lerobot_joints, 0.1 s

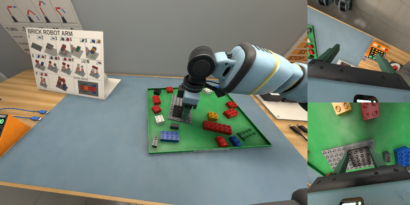R joints 130 39 -87 106 93 -94 -2, 516 -166 28, 1 0 -100, -94 34 -1, 64. L joints 50 136 21 109 -35 101 -151, 333 350 319, 0 0 -100, 0 100 0, 110. Torso joints 243. Base. Head -5 45. Camera 244 -7 362, 70 -6 -71, -9 -100 0
{"right_j1.pos": 129.7, "right_j2.pos": 38.8, "right_j3.pos": -86.9, "right_j4.pos": 106.1, "right_j5.pos": 93.0, "right_j6.pos": -93.9, "right_j7.pos": -2.4, "right_grip.pos": 58, "left_j1.pos": 49.7, "left_j2.pos": 135.9, "left_j3.pos": 20.7, "left_j4.pos": 109.1, "left_j5.pos": -34.6, "left_j6.pos": 101.1, "left_j7.pos": -151.5, "left_grip.pos": 100, "t1.pos": 242.8, "forward.pos": 0.0, "left.pos": 0.0, "turn_left.pos": 0.0, "pan.pos": -5.2, "tilt.pos": 45.2}

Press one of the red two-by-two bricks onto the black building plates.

{"right_j1.pos": 130.3, "right_j2.pos": 38.7, "right_j3.pos": -86.4, "right_j4.pos": 106.0, "right_j5.pos": 93.7, "right_j6.pos": -94.7, "right_j7.pos": -2.4, "right_grip.pos": 65, "left_j1.pos": 49.8, "left_j2.pos": 135.8, "left_j3.pos": 20.6, "left_j4.pos": 109.2, "left_j5.pos": -34.6, "left_j6.pos": 101.1, "left_j7.pos": -151.5, "left_grip.pos": 100, "t1.pos": 242.8, "forward.pos": 0.1, "left.pos": 0.0, "turn_left.pos": 0.0, "pan.pos": -5.2, "tilt.pos": 45.2}
